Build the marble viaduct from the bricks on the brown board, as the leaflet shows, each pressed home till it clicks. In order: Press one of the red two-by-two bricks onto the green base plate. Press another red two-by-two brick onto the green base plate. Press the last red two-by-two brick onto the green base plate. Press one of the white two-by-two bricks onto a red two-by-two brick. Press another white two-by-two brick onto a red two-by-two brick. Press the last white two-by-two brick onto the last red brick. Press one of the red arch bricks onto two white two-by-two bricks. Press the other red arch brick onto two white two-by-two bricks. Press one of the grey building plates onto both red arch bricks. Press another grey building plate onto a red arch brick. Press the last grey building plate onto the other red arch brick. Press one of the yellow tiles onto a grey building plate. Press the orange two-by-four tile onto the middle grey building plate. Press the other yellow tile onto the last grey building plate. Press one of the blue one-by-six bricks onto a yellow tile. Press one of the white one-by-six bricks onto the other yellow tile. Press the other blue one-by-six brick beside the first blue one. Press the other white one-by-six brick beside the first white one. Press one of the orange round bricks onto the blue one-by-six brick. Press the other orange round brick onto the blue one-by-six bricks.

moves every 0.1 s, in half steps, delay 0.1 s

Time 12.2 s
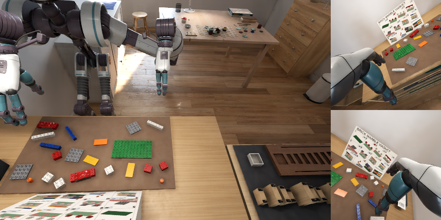C548 R390607347500600500506500400119t521487652i530630654m506630655e288608375 L503628412500600500494500600119t521513652i530370654m506370654e519651519

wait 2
B500502500
B500505500
B499508500
B499511500
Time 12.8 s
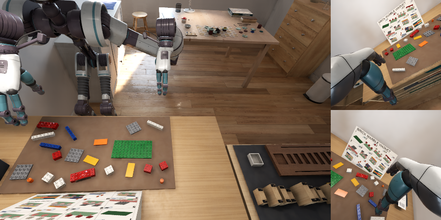C548 R391607347500600500506500400119t521487652i530630654m506630655e289608376 L504628412500600500494500600119t521513652i530370654m506370654e520651519

B499513500
B499516500
B499518500
B499520500
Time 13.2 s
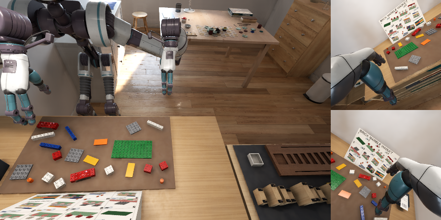C548 R397607348500600500506500400119t521487652i530630654m506630655e294608376 L510628413500600500494500600119t521513652i530370654m506370654e526651520

B498522500
B498524500
B498526500
B498528500
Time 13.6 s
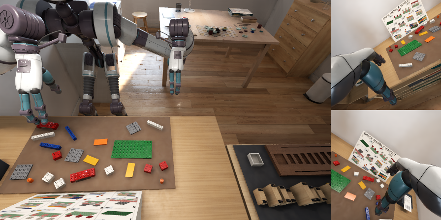C548 R407607350500600500506500400119t521487652i530630654m506630655e303608378 L519628415500600500494500600119t521513652i530370654m506370654e535651521

B498530500
B498532500
B498534500
B497535500
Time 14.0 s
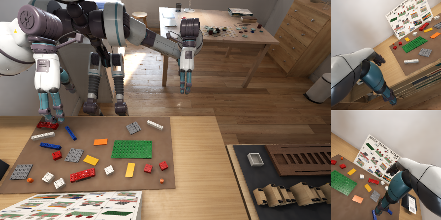C548 R420607351500600500506500400119t521487652i530630654m506630655e316608379 L533628416500600500494500600119t521513652i530370654m506370654e548651523

B497536500
B497537500
B497538500
B497539500
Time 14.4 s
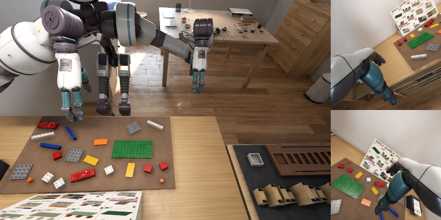C548 R433607353500600500506500400119t521487652i530630654m506630655e331608381 L546628418500600500494500600119t521513652i530370654m506370654e563651525

B498540500
B498540499
B497541499
B497541500
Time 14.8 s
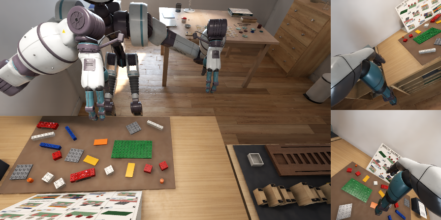C548 R452607355500600500506500400119t521487652i530630654m506630655e348608383 L565628420500600500494500600119t521513652i530370654m506370654e580651527

B497541500
B497540500
B497540500
B497540500
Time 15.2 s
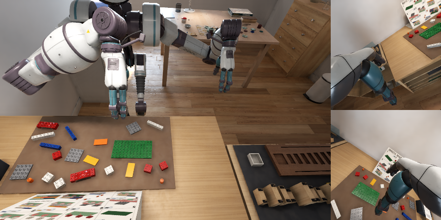C548 R470607358500600500506500400119t521487652i530630654m506630655e365608386 L583628423500600500494500600119t521513652i530370654m506370654e597651529

B497540500
B497539500
B497537500
B497536500
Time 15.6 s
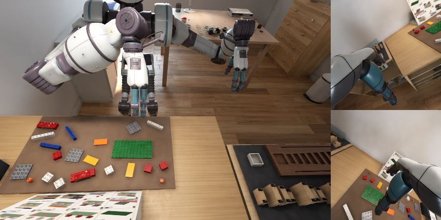C548 R487607360500600500506500400119t521487652i530630654m506630655e382608388 L599628425500600500494500600119t521513652i530370654m506370654e614651531

B498535500
B498534500
B498532500
B498530500
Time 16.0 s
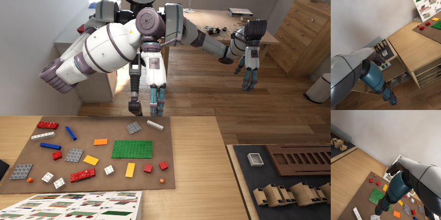C548 R501607362500600500506500400119t521487652i530630654m506630655e397608390 L614628427500600500494500600119t521513652i530370654m506370654e629651533

B498529500
B498527500
B498525500
B498522500
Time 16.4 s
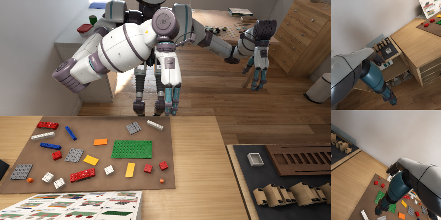C548 R513607363500600500506500400119t521487652i530630654m506630655e410608392 L626628428500600500494500600119t521513652i530370654m506370654e642651535

B498520500
B499518500
B499516500
B499514500
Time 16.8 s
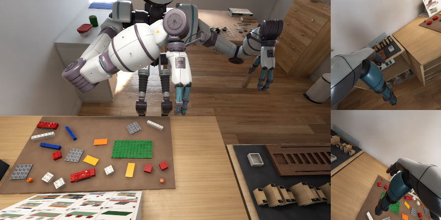C548 R521607365500600500506500400119t521487652i530630654m506630655e419608393 L634628430500600500494500600119t521513652i530370654m506370654e651651536

B499511500
B499508500
B500506500
hold
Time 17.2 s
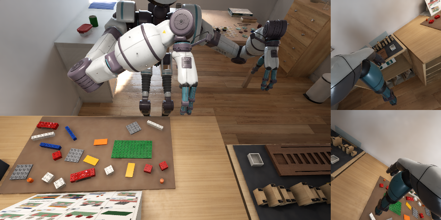C548 R526607365500600500506500400119t521487652i530630654m506630655e424608394 L639628430500600500494500600119t521513652i530370654m506370654e655651537

hold
hold
hold
hold
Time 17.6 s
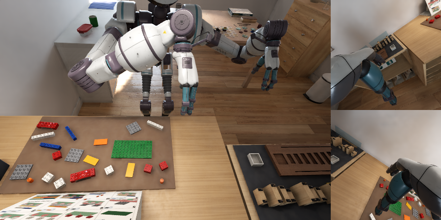C548 R526607365500600500506500400119t521487652i530630654m506630655e424608394 L639628430500600500494500600119t521513652i530370654m506370654e656651537

hold
hold
hold
hold
R500496500 L500498500
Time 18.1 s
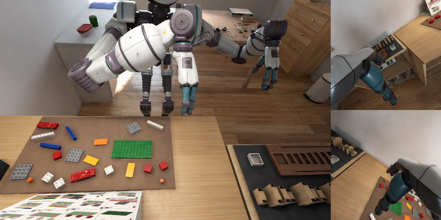C548 R526607365500600500506500400119t521487652i530630654m506630655e424608394 L639628430500600500494500600119t521513652i530370654m506370654e656651537

R500488500e500490502 L500490500e500492498
R500476502e501478504 L500476500e500482498
R500464502e501466504 L500464500e500470498
R500454502498500500500e503458506 L500456502e502462498
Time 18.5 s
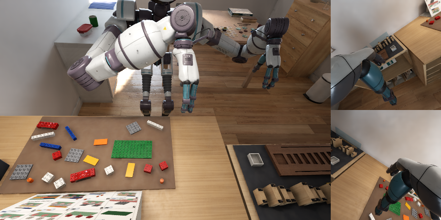C548 R526603365500600500506500400119t521487652i530630654m506630655e425605394 L639625430500600500494500600119t521513652i530370654m506370654e656649536

R500444500e505454505 L500446502498500500500e503454496
R500442500e507456505 L500444500e505452493
R500454500e505462505 L500454500e501458496
R500458500e503464508 L500460500e500460498
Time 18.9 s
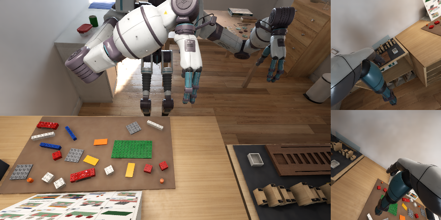C548 R526591366500600499506499400119t521487652i530630654m506630655e426596395 L639613430500600499494501600119t521513652i530370654m506370654e657640535

R500458500e503462508 L500458500e500460498
R500454502e503460508 L500454500e502458498
R500458502e503464510 L500458500e500460498
R500456500498500500500e503464510 L500458500e498460500
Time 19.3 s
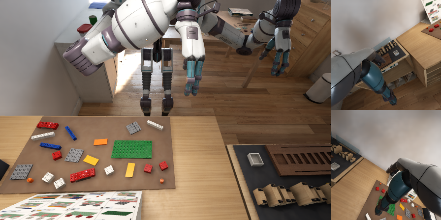C548 R526582366500600499506499400119t521487652i530630654m506630655e426588396 L639604430500600499494501600119t521513652i530370654m506370654e657631535

R500456500e504464512 L500456500e498458502
R500452500e506462513 L500452500e498456502
R500454500e506464515 L500452500e498454502
R500454502e506464517 L500454500e499454504
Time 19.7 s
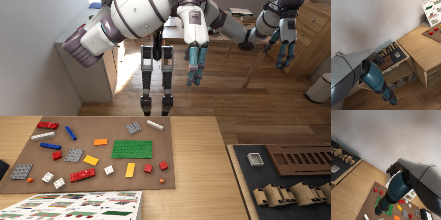C548 R526573366500600498506498400119t521487652i530630654m506630655e428580399 L639596430500600499494501600119t521513652i530370654m506370654e657621535

R500456502e507466519 L500456502e497456506
R500458500e507468521 L500458500e497456506
R500468498e507474525 L500464500e495458509
R500482498502500500500e506484528 L498478498e493466511
